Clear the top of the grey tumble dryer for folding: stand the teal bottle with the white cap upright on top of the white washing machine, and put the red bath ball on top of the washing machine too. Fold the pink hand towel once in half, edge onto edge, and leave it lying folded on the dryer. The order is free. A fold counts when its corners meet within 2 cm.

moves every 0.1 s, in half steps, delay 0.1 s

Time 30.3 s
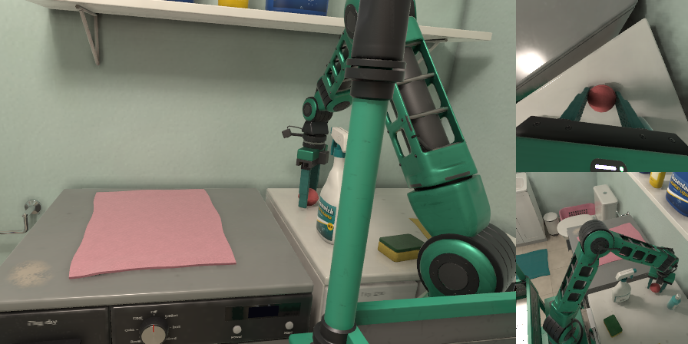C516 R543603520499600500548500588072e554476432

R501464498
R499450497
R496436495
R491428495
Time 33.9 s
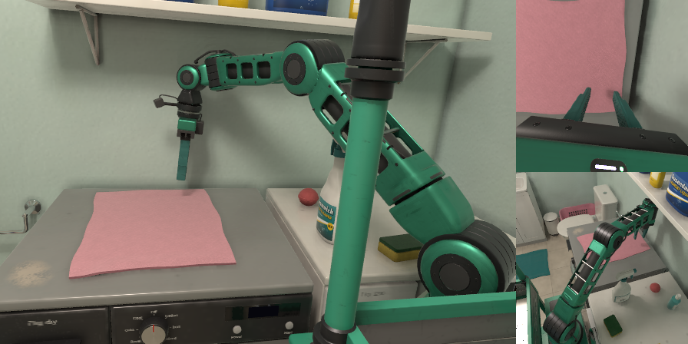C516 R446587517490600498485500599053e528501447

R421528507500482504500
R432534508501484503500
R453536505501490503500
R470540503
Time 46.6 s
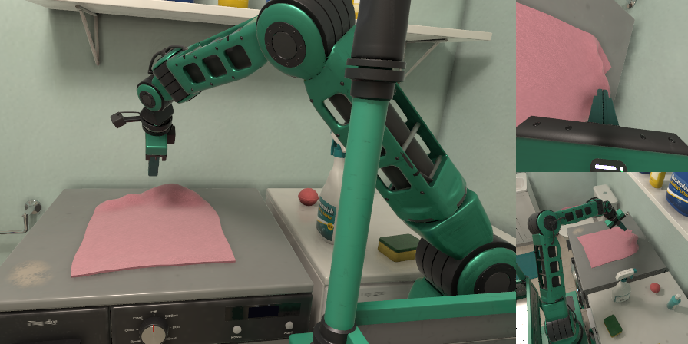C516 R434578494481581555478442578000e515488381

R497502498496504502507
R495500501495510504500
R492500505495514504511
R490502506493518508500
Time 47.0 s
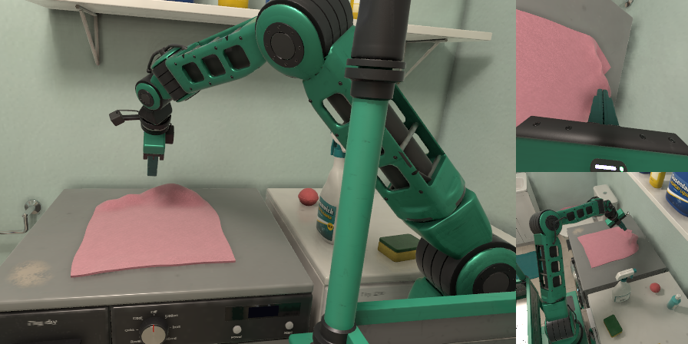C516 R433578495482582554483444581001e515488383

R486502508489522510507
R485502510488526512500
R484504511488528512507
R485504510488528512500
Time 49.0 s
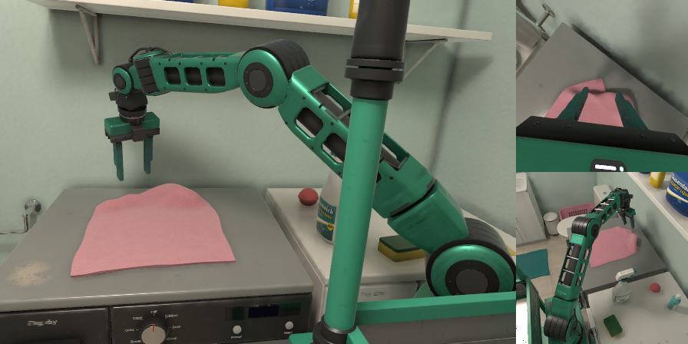C516 R417584506491595529580490559069e508505423

R487522506490532506503
R490522506492530505500
R491522504492528505500
R493520503492526505500
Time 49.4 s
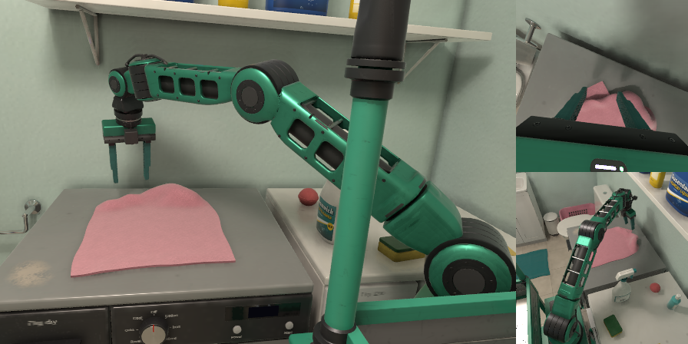C516 R415588508494597524592496540072e505513430

R495516501493522503500
R496512500495514501500
R498510499497510501505
hold
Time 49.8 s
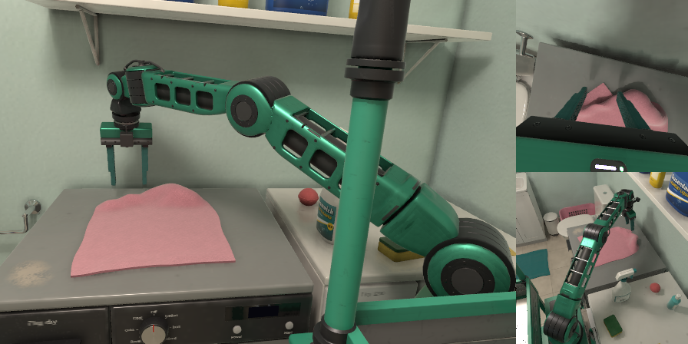C516 R413591509495598520596500527072e502521434

hold
R502502497499500502497
hold
hold
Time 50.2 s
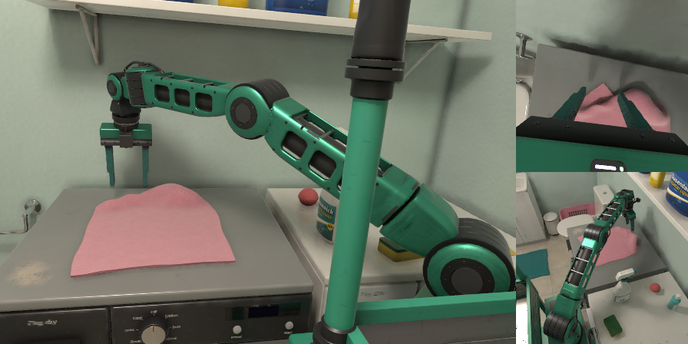C516 R413592509495598519597500525075e502522435

hold
hold
R503502499
R501504503501498498503
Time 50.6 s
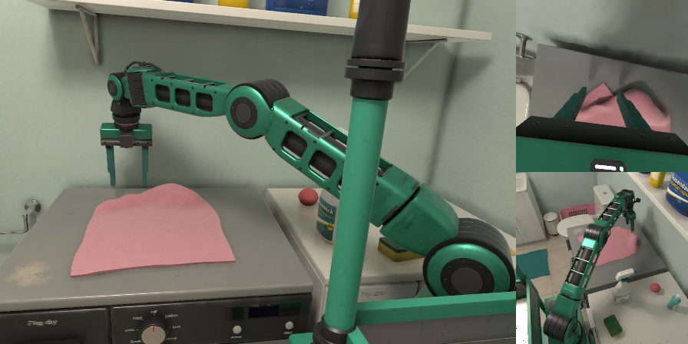C516 R413592509495598519597501525074e502522435

R499508506500496500500
R497512505500494500506
R499514509498494499500
R498522508498492499500
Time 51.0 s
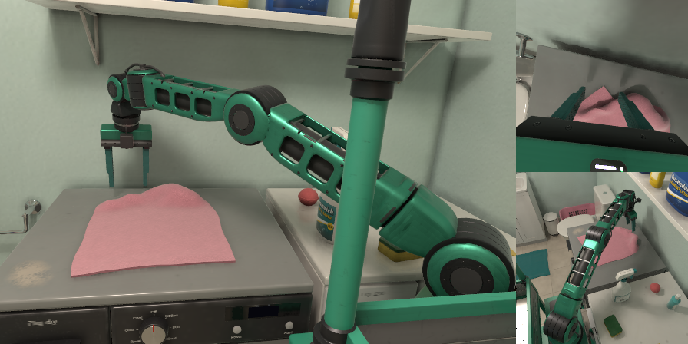C516 R412593511494598519596500528080e501525437

R502528508498492499500
R503526499500492500500
R505530496
R504524489501498503505
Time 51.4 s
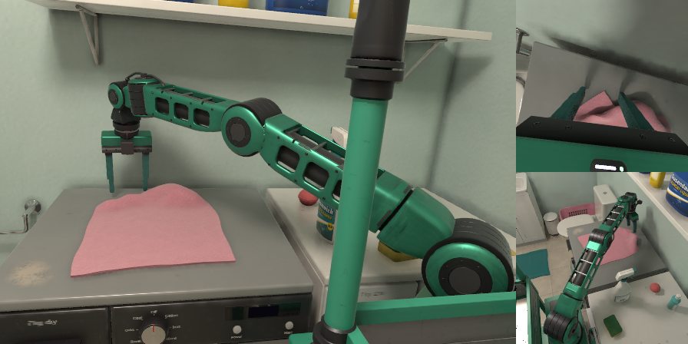C516 R411599513494598517594500533080e500532441

R505522487
R507510481
R506506482
R506500485500500500505
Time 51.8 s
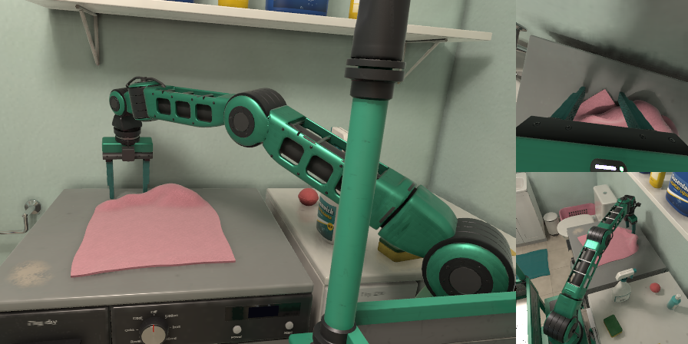C516 R412602511493598517594500533085e501527438

R505504491500500500497
hold
hold
R503500495500500500507
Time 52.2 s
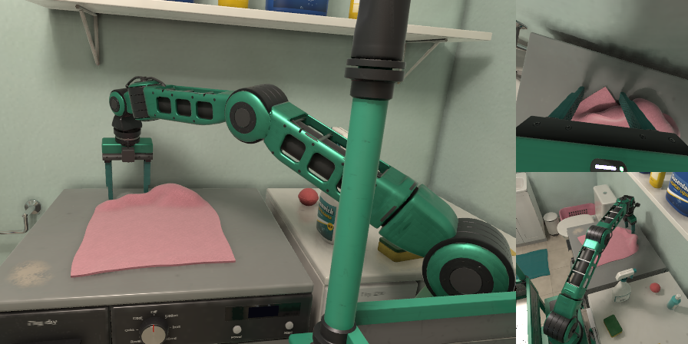C516 R412602510493598517594501533082e502525437

hold
hold
hold
hold
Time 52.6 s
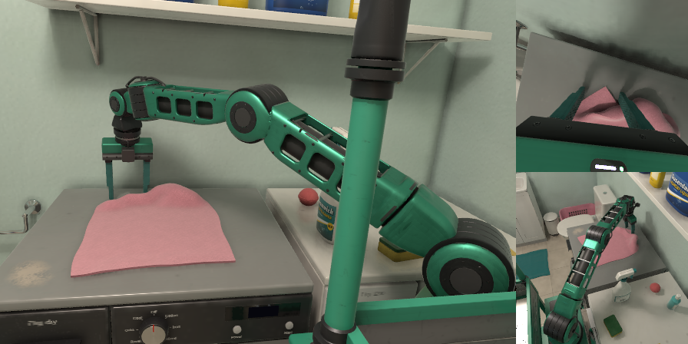C516 R412602510493598517594501533082e502525437

R503502495
R503504495
hold
R502504497
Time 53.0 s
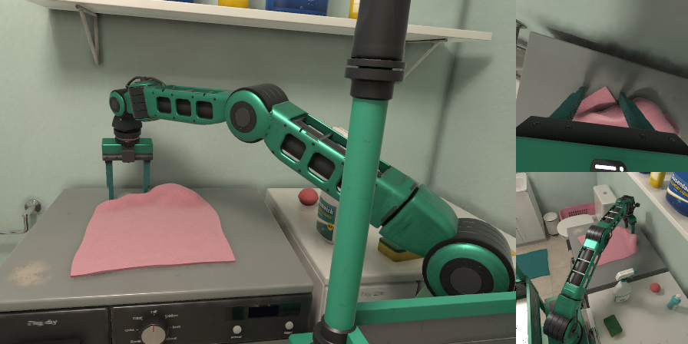C516 R412603510493598517594501533082e502524437

R502504497
R502506497
hold
R502500497
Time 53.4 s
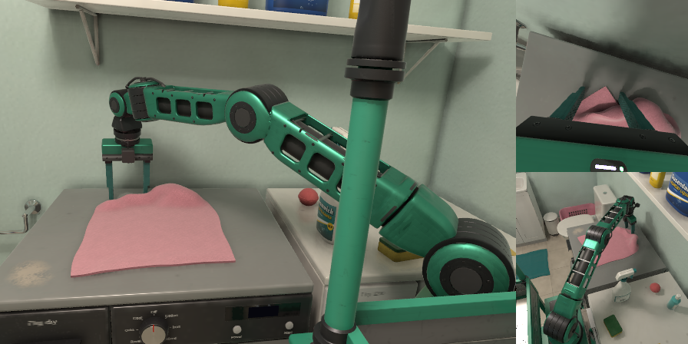C516 R412603510493598517594500533082e501525437

hold
hold
hold
hold
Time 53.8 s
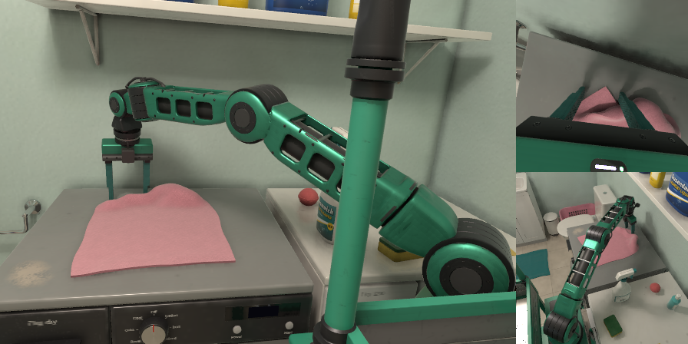C516 R412603510493598517594500533082e501525437

hold
R502502497
R502504497
R502506497
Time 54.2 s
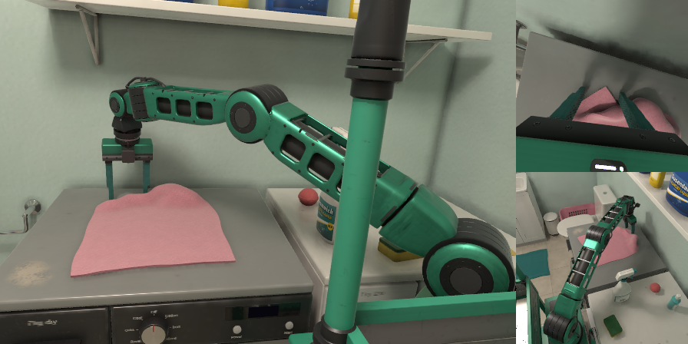C516 R412603510493598517594501533082e502525437

hold
hold
hold
hold
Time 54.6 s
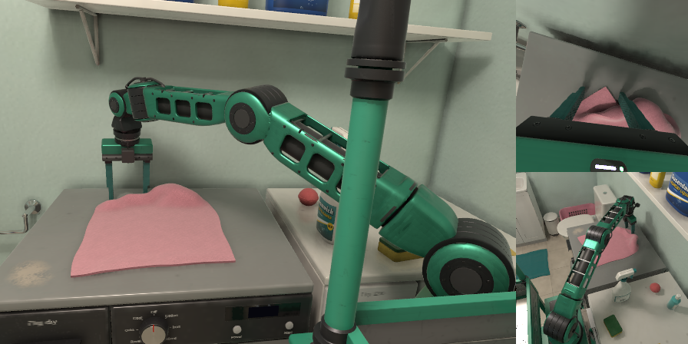C516 R412603510494598517594500533082e501525437

R502508497
R502506497500500500495
hold
hold
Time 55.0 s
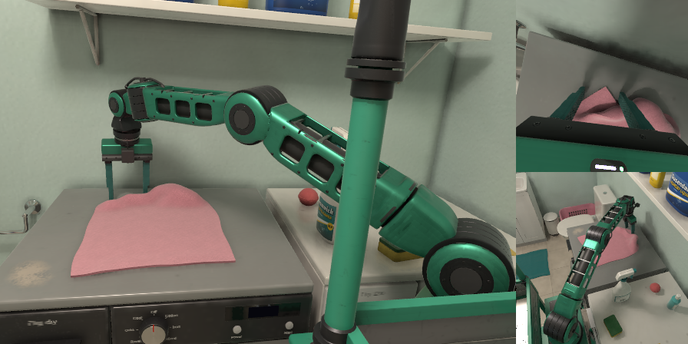C516 R412603510494598517594500533081e501525437

R502506497500500500505
hold
R502506497502500501514
R504506498502500501496
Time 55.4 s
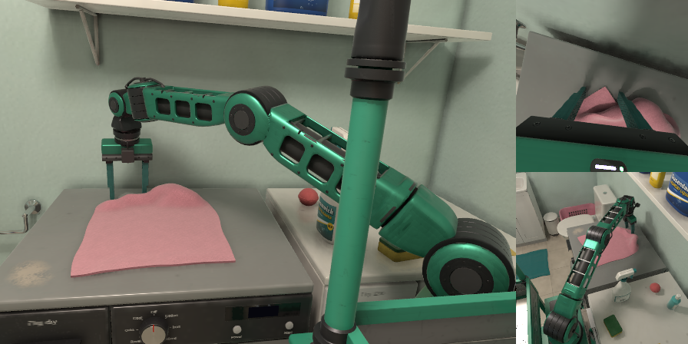C516 R412603510494598517594500533076e501526438

hold
R505508499
hold
R504506498
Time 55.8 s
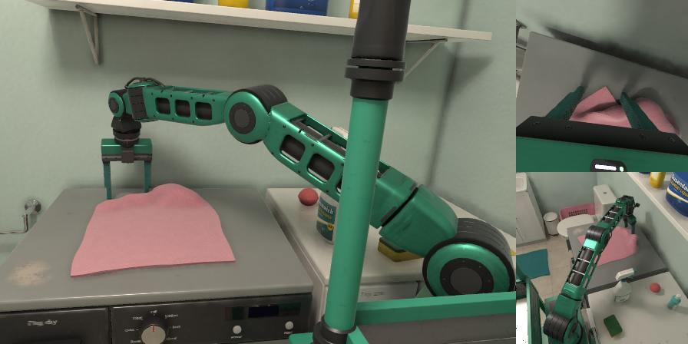C516 R412603510494598518594500533077e501525437

R500506496500500500497
R502506497500500500490
hold
R502504497500500500510
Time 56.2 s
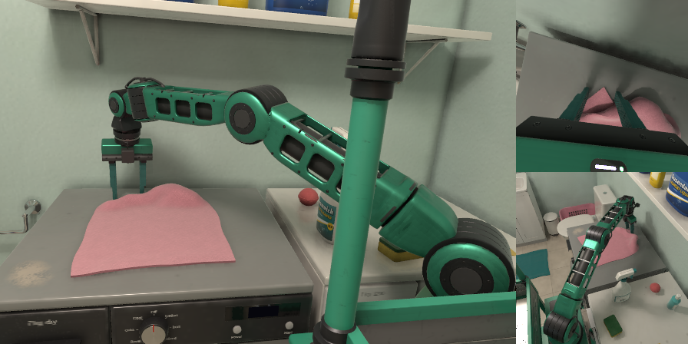C516 R412603510494598518594500533062e501525437

hold
hold
hold
hold
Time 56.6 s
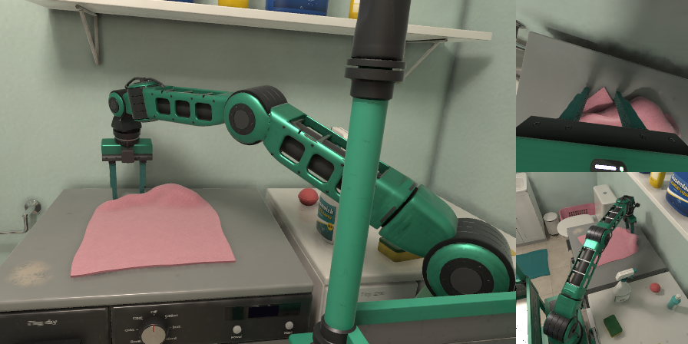C516 R412603510494598517594500533067e501525437

hold
R502504497500500500495
hold
R502506497
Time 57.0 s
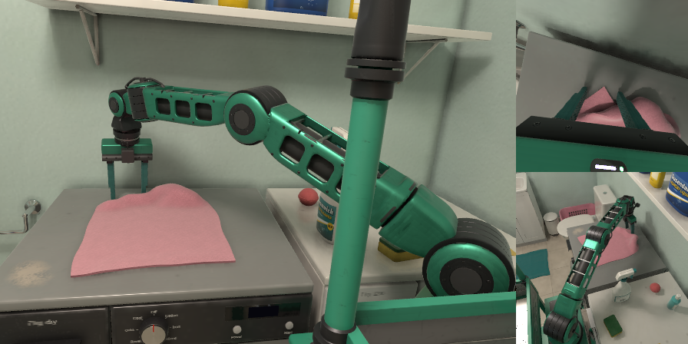C516 R412603510494598517594500533072e501526437

hold
hold
hold
R502504497502500501493
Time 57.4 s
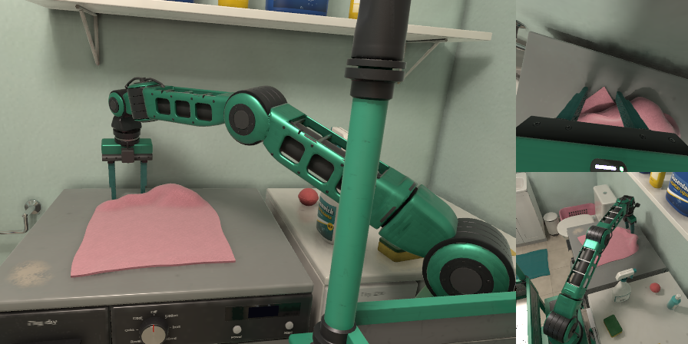C516 R412603510494598517594500533067e501526438

hold
R502506497500500500495
hold
hold
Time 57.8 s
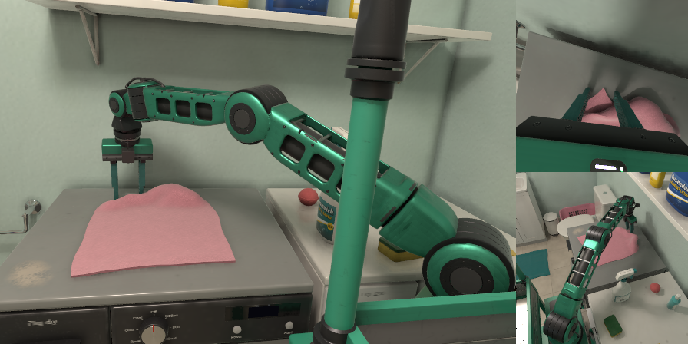C516 R412603510494598517594500533056e501525437

hold
R502504497502500501495
hold
R500506496500500500494
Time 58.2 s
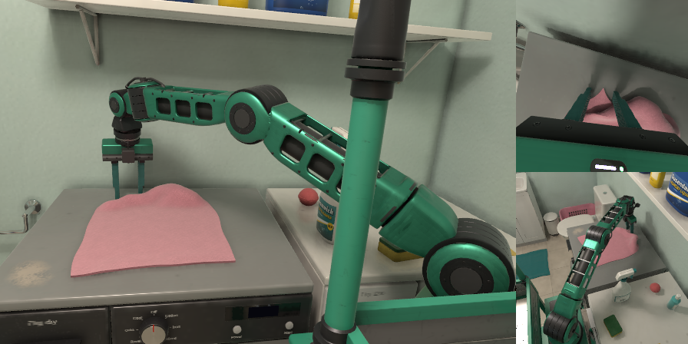C516 R412603510494598518594500533051e501525437

hold
hold
R502504497
R502504497500498500496
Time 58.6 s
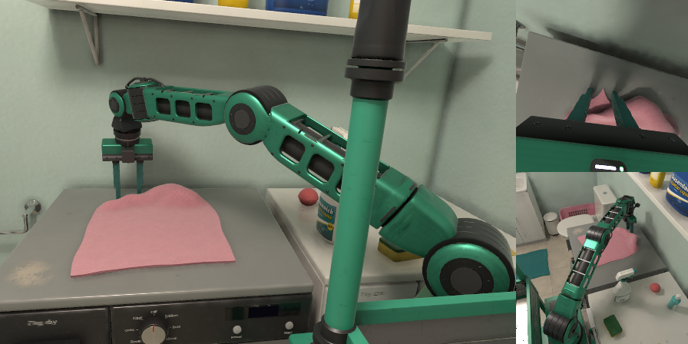C516 R412603510494598517594500533045e501525437

hold
R502504497502500501494
hold
R500504496500500500495
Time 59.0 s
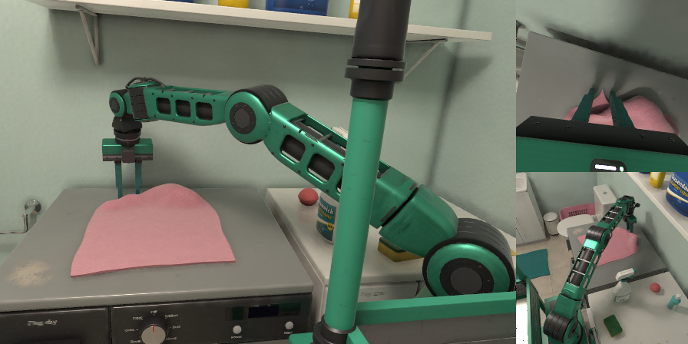C516 R412603510494598518594500533036e501525437

R500506496
R500506496500500500496
R500504496
R502504497500500500494
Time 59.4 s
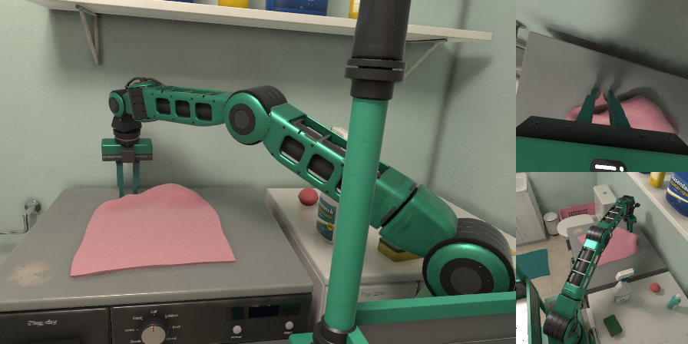C516 R412603510494598517594500533026e501525437

hold
R504504498502500501496
hold
R502504497500500500494
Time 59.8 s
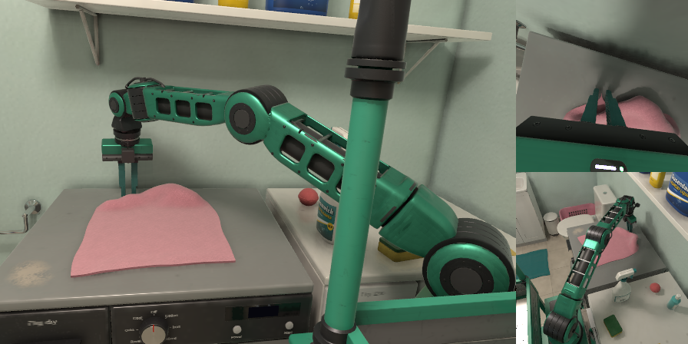C516 R412603510494598518594500533017e501525437

R502506497
hold
R502504497
R502504497500500500497
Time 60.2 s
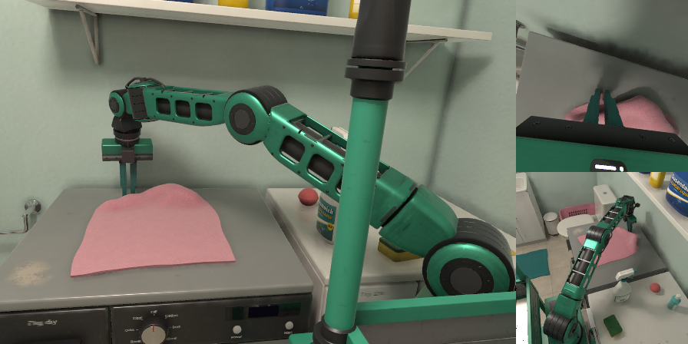C516 R412603510494598517594500533011e501525437

hold
hold
hold
hold
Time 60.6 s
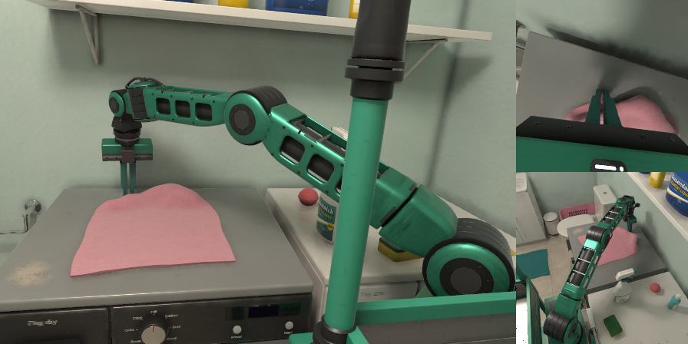C516 R412603510494598517594500533007e501526438

hold
hold
hold
R502506497
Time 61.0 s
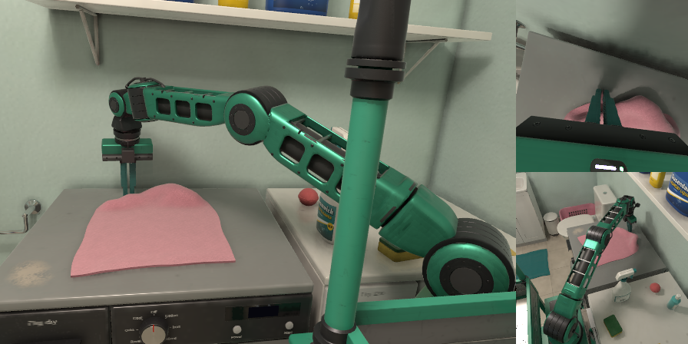C516 R412603510494598517594500533007e501526438

hold
R502504497
hold
hold
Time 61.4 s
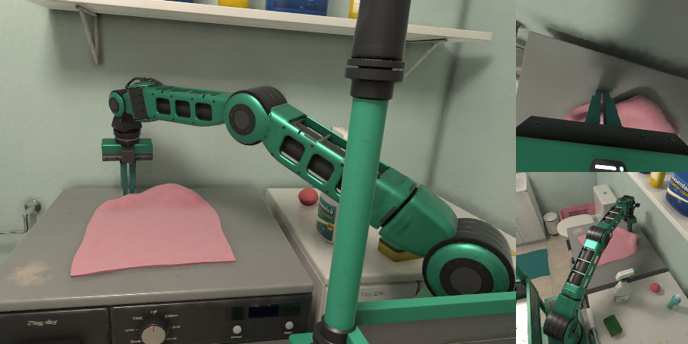C516 R412603510494598517594500533007e501526438

hold
hold
hold
hold
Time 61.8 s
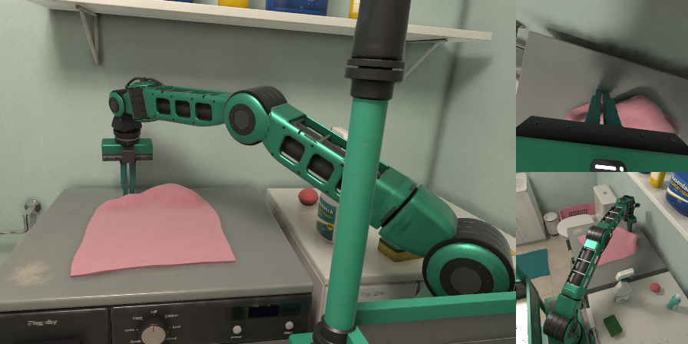C516 R412603510494598517594500533007e501526438

hold
R502506497
hold
R502504497
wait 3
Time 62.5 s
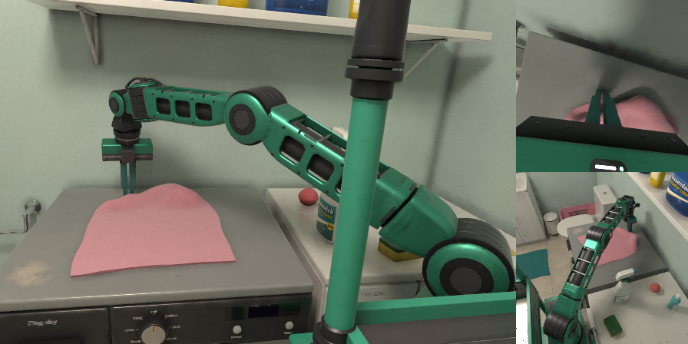C516 R412603510494598517594500533007e501526438

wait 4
R502506497
hold
R502504497
hold
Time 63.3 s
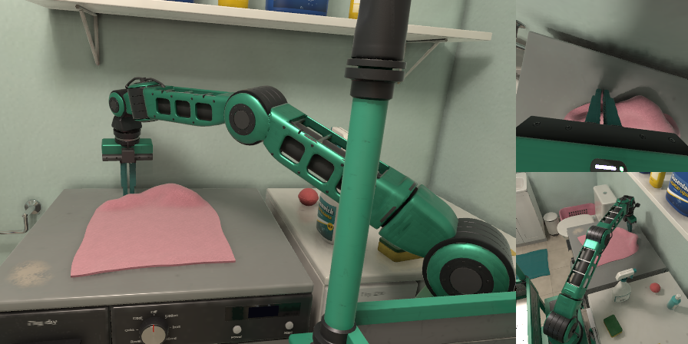C516 R412603510494598517594500533007e501526438

hold
hold
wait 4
R502506497
hold
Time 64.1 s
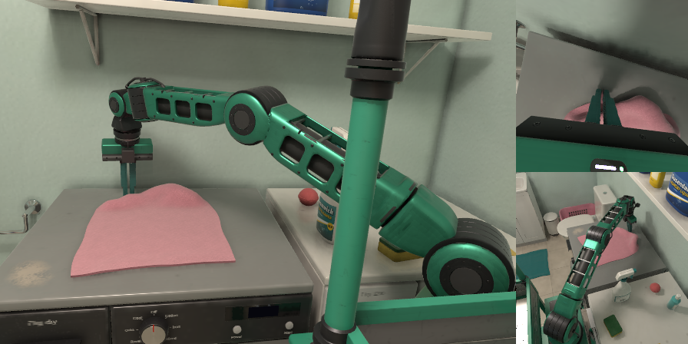C516 R412603510494598517594500533007e501526438

R502504497
hold
hold
hold
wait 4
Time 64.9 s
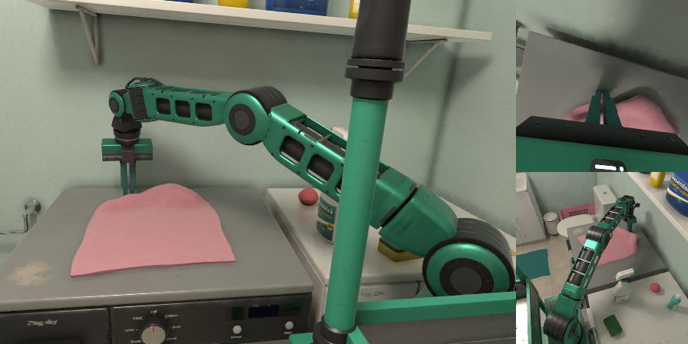C516 R412603510494598517594500533007e501526438

R502506497
hold
R502504497
hold
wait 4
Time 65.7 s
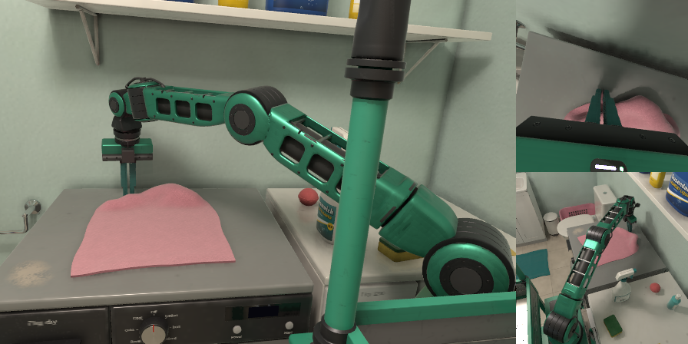C516 R412603510494598517594500533007e501526438

hold
hold
R502506497
hold
R502504497
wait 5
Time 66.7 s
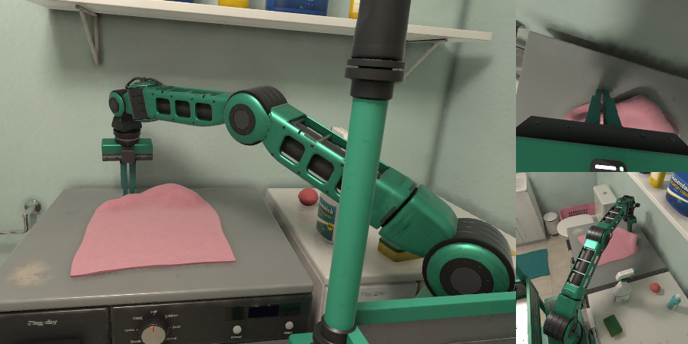C516 R412603510494598517594500533007e501526438

hold
hold
R502506497
hold
R502504497
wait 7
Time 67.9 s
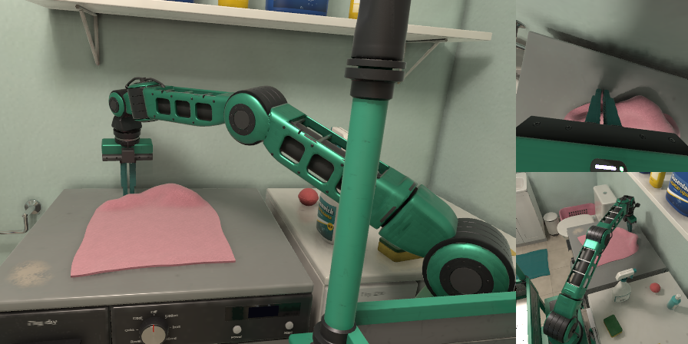C516 R412603510494598517594500533007e501526438

R502506497
hold
R502504497
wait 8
R502506497
hold
R502504497
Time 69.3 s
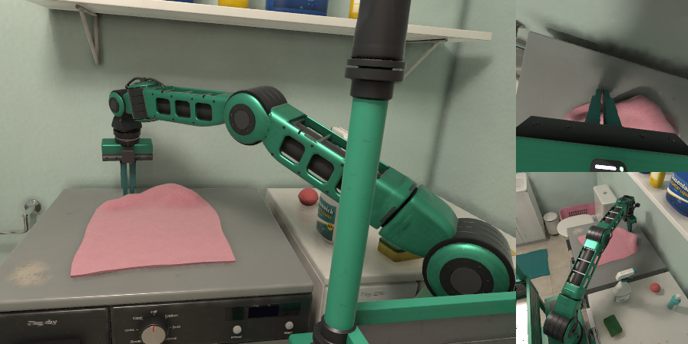C516 R412603510494598517594500533007e501526438

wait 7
R502506497
hold
R502504497
hold
hold
hold
hold
hold
hold
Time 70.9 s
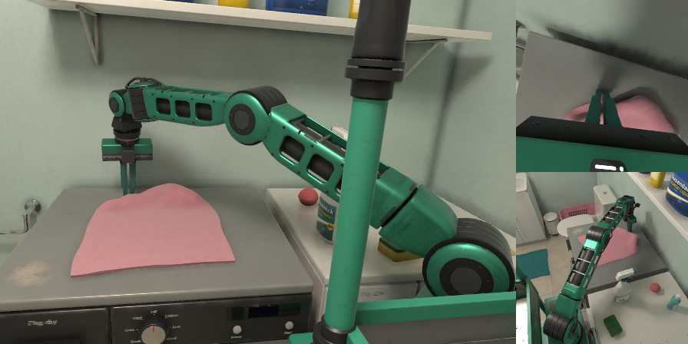C516 R412603510494598517594500533007e501526438

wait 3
R503500495
R503496495
R501490494
R500482493
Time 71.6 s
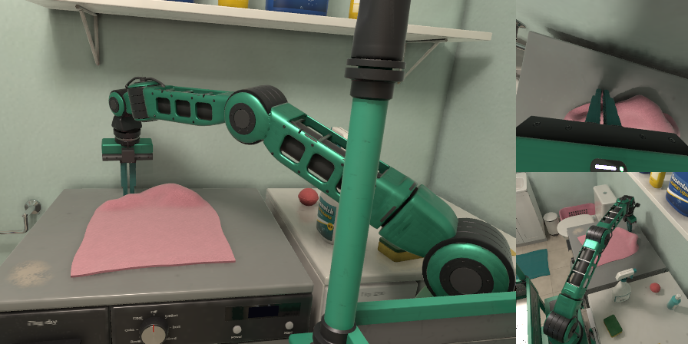C516 R412602510494598517594500533006e501525437

R499476490502500501500
R499470486
R499468483503502502500
R498468480506502501500
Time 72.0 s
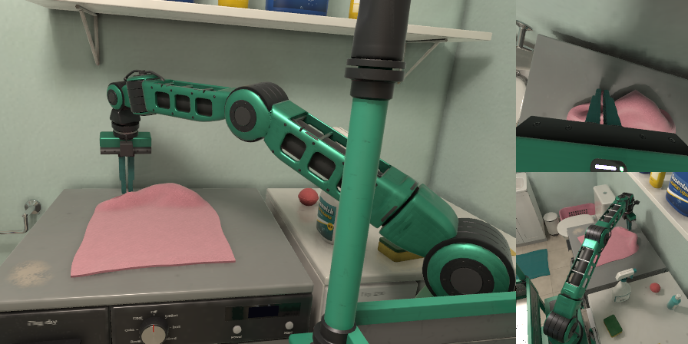C516 R411597508493598518594500533006e501524436

R494468475506502501500
R491470472506502501500
R493472473506504501500
R492470470506504501500
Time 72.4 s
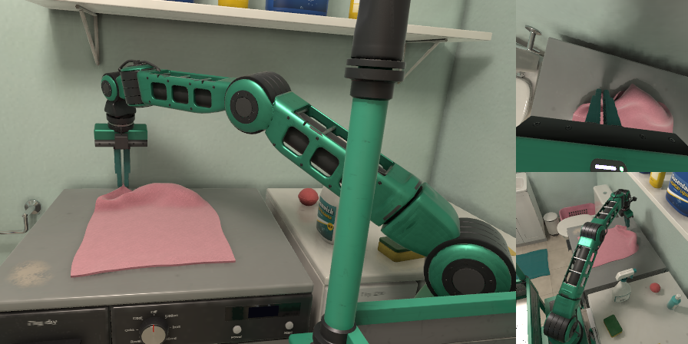C516 R410591504493597522595500532006e502519431

R494472471506504501500
R492474470506502501500
R493470468506502501500
R493472465506504501500
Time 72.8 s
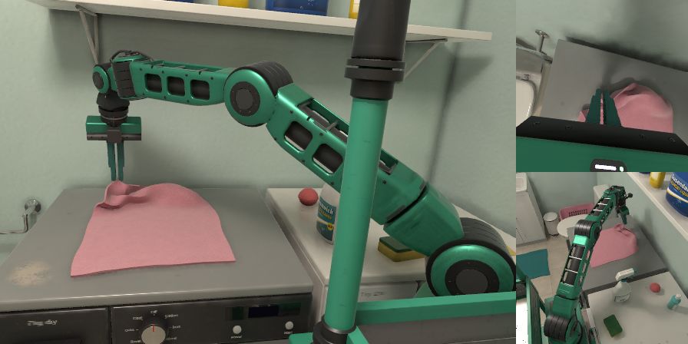C516 R408584499492596526596500529006e502514425

R494476466506504501500
R494478466506502501500
R495480469506502501500
R495484469
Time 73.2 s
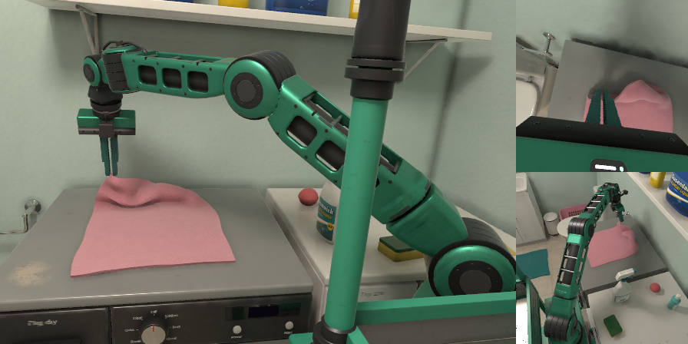C516 R407579492491595531596500527006e502510418

R498488476503502502500
R500492481503502502500
R500496484503502499495
R500498488503502499500
